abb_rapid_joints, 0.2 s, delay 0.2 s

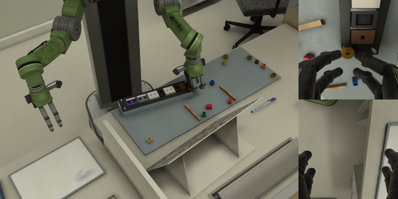R joints 35 -22 78 51 129 136 79, 407 -428 92, 0 0 -100, 97 25 0, 126, tips 18 -74 147, 18 74 147, -18 74 147, -18 -74 147. L joints -5 -29 84 46 36 -126 46, 464 198 66, 1 14 -99, -100 4 0, 21, tips 18 18 146, 18 -19 146, -18 -18 146, -18 17 146. Torso joints 673. Base. Camera 1370 -361 1129, -63 24 -74, 37 93 -2
T_ROB_R: MoveAbsJ [35.3,-22.1,77.9,51.4,128.9,136.3,78.7], vmax, fine, tool0;
T_ROB_R: g_MoveTo 126.1;
T_ROB_R: Set_thumb [18.4,-73.8,146.7];
T_ROB_R: Set_index [18.4,73.7,146.7];
T_ROB_R: Set_middle [-18.4,73.7,146.7];
T_ROB_R: Set_ring [-18.4,-73.7,146.7];
T_ROB_L: MoveAbsJ [-5.1,-29.0,83.9,45.7,36.1,-125.6,45.6], vmax, fine, tool0;
T_ROB_L: g_MoveTo 21.0;
T_ROB_L: Set_thumb [18.2,17.8,145.8];
T_ROB_L: Set_index [18.4,-19.2,145.9];
T_ROB_L: Set_middle [-18.4,-17.8,145.9];
T_ROB_L: Set_ring [-18.4,17.3,146.0];
Set_torso [673.2];
Set_base [0.0,0.0,0.0];

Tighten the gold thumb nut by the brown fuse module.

T_ROB_R: Set_index [18.4,73.6,146.7];
T_ROB_R: Set_middle [-18.4,73.6,146.7];
T_ROB_R: Set_ring [-18.4,-73.6,146.7];
T_ROB_L: MoveAbsJ [-6.0,-29.0,86.2,42.1,36.6,-126.2,58.9], vmax, fine, tool0;
T_ROB_L: g_MoveTo 23.7;
T_ROB_L: Set_thumb [18.2,19.8,146.8];
T_ROB_L: Set_index [18.4,-20.2,146.9];
T_ROB_L: Set_middle [-18.4,-19.8,146.9];
T_ROB_L: Set_ring [-18.4,19.3,147.0];
Set_base [-0.1,0.0,0.0];
